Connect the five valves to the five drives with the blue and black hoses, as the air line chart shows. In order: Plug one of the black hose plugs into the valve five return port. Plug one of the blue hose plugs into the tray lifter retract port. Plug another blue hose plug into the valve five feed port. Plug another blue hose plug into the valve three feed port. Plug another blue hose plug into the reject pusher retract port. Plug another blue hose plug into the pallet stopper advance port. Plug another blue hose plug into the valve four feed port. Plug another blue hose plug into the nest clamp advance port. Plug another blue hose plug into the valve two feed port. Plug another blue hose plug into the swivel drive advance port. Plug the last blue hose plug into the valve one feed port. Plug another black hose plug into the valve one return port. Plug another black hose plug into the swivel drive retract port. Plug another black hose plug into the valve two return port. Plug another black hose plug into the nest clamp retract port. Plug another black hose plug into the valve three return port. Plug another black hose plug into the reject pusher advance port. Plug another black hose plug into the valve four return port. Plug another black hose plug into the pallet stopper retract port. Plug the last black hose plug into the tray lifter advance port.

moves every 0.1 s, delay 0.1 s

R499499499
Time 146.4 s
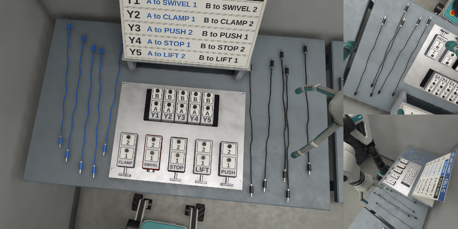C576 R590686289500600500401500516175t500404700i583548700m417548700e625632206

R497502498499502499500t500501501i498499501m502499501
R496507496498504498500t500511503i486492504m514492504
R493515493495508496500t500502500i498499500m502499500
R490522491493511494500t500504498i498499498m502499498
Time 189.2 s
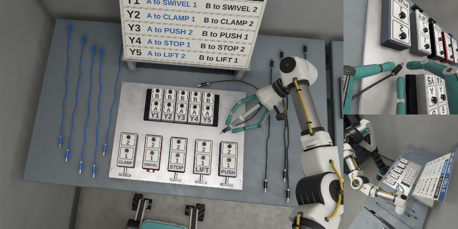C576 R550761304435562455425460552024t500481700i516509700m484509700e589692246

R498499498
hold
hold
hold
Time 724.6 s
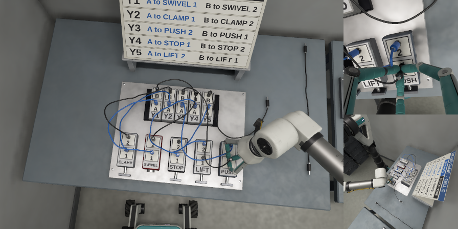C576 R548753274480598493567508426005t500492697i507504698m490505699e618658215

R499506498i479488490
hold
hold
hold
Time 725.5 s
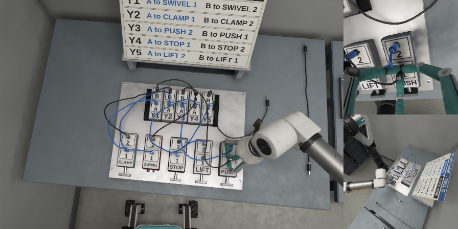C576 R548755275480598493567508426004t500492697i506504697m490504699e618658216

hold
R498505497
R498502497t500519492i477486488m529485486
R498499497t500518493i477487489m528486487
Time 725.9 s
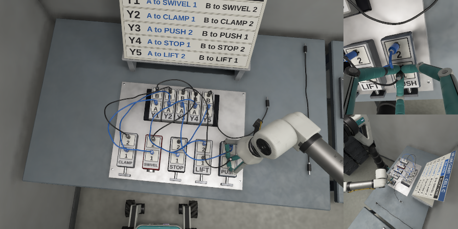C576 R548755275480598494567508426004t500492697i506504697m490504698e618659216

R498496497
Ri478487489m527486487
hold
Rt500517494i478488490m526486488
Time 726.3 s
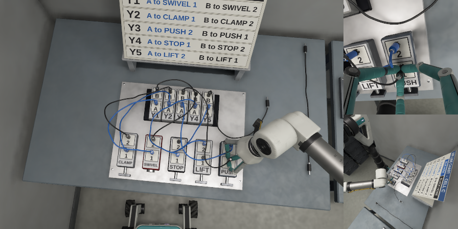C576 R548754275481598493567508426005t500492697i507504697m490505699e618658216

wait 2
R498499498t500515494i481489491m523488489
Rt500507498i491495496m513494495
Rt500494501i504503501m499502500
Rt500490502i509505502m494504501
Rt500490502i509506502m493505501
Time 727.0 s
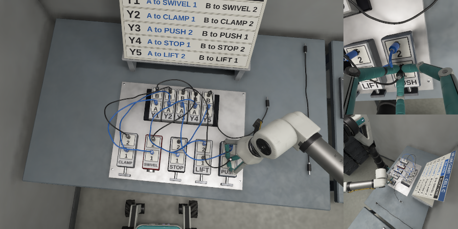C576 R547754274481598493567508426007t500490698i508504698m490505699e618658216

Rt500492501
Ri501501500m499501500
hold
hold
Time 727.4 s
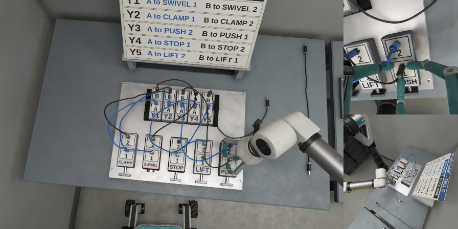C576 R547754274480598493567508426026t500479700i516510700m484510700e618658216

R499492499t500501500
R499485499
R500476498t500501500
R501470497500501500500t500501500
R504465497500503500500
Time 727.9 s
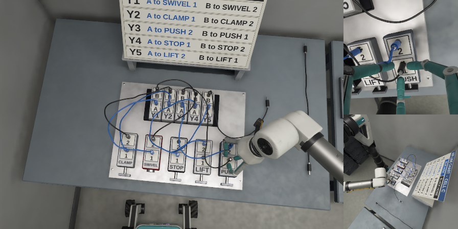C576 R547751274480598493567508426025t500480700i516510700m484509700e619657215

R506463498500504500500t500501500
R508465498499506498500
R510469498497508497500
R511474498495510495500
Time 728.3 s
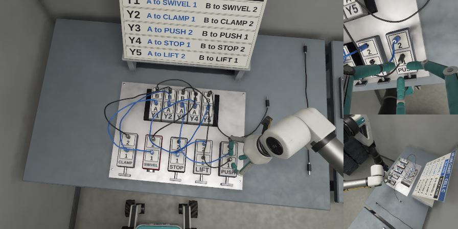C576 R550739274481598494564508423025t500481700i516510700m484509700e621653212

R513479498494512494500
R513482498494513493500
R513483498493514493500e500492503
R512484498494513493500
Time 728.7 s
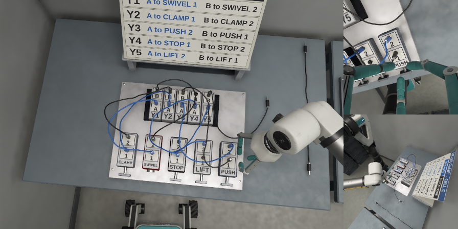C576 R554731273486598490553500415024t500481700i516510700m484509700e621651212

R510485498494512494500
R508488498495509495500
R505491498496507496500
R503494499
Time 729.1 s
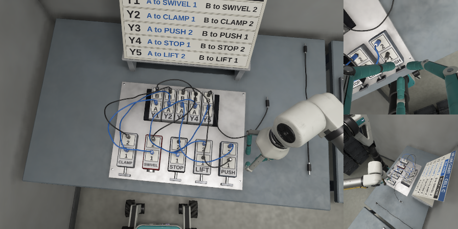C576 R559727272491598485540490409024t500481700i516510700m484509700e620649213

hold
hold
hold
R502500499499503498500
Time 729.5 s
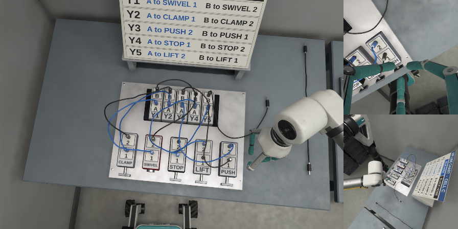C576 R560725272492598484537488408024t500481700i516510700m484509700e620648214

R507502500498507497500
R515504501496512495500
R521505501494515493500
R524505501493518492500
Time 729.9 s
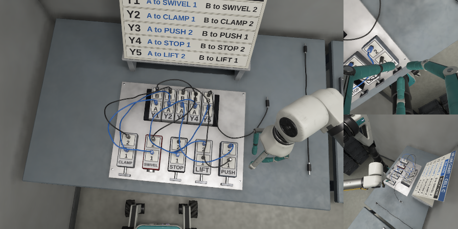C576 R564727272494598481527483405024t500481700i516510700m484509700e620649215

R524504500492519491500
R524504500492519491500
R525505501492519491500
R525506501492519491500
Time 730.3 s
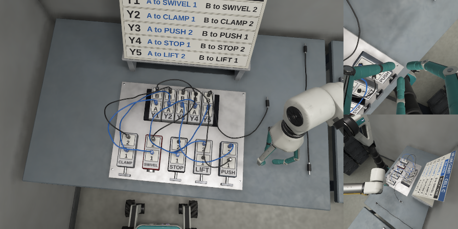C576 R573728272499596473504473404024t500481700i516510700m484509700e619649216

R525507501493519491500
R525506501493518491500
R526506501493518491500t500499500i501500500m499500500
R526507501492519491500
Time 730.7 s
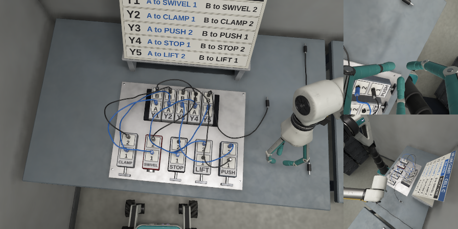C576 R582731273501593464480465408025t500481700i516510700m484509700e618650218

R526510501492519491500
R527513501492519491500e494503511
R529516501493518491500
R529518502493519490500
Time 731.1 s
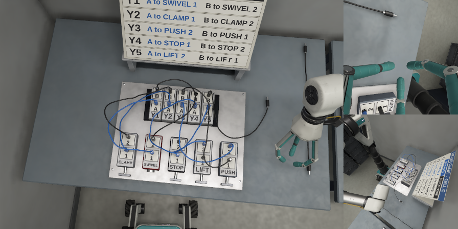C576 R591735273501589455456460420026t500480700i517510700m483510700e616651221

R529520501493519490500
R530521501492519491500
R530520502493518491500
R530520502493518491500
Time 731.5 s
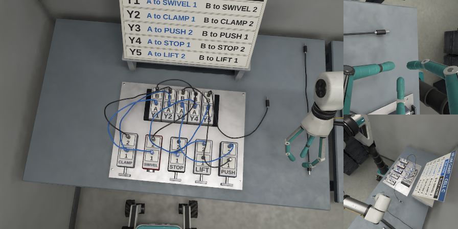C576 R602741273499585447435459436026t500480700i517510700m483510700e614654226

R529521502493518491500
R529523501493519491500
R528526499493518491500
R525530497494517491500
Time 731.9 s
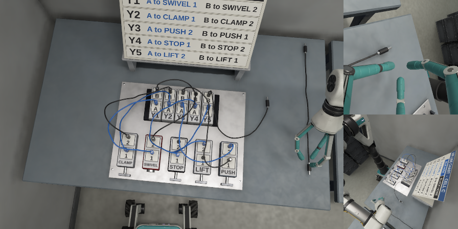C576 R612749274495580440419461456026t500480700i517510700m483510700e608659232

R521533494494514492500
R515531493496511494500
R510525493497508495500
R505515494
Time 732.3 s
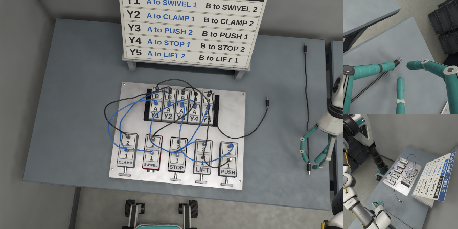C576 R619760273490576435410465473026t500480700i517510700m483509700e599668240

hold
hold
hold
hold
hold
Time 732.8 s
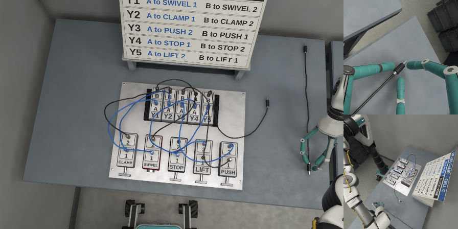C576 R620763272490575435409467475026t500480700i517510700m483509700e596671242

hold
R497497497
hold
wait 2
R496501492499500500500
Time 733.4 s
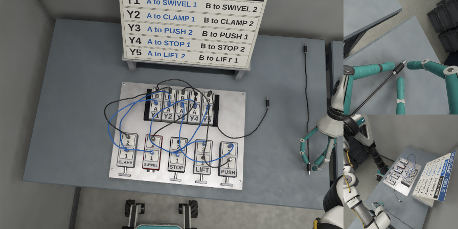C576 R620763272490575435409467475026t500480700i517510700m483509700e596671242

R494504488498500500500t500501500i499499500m502499500
R495507487497500500500i499500500m501500500
R496507490t500502500i498499500m502499500
R497507494t500504499i494497498m506497498
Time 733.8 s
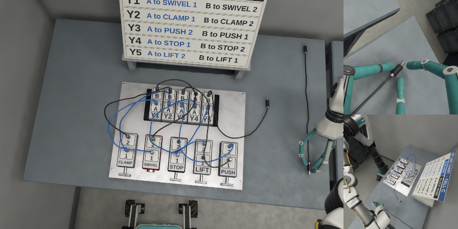C576 R619765269490574434409467476024t500481700i516509700m484509700e597672241

R497505496499500500500t500502500i498499500m502499500
R498503497t500502499i498499499m503499499
R497501498t500504499i495497498m505497498
R497501499i494497498m506496498
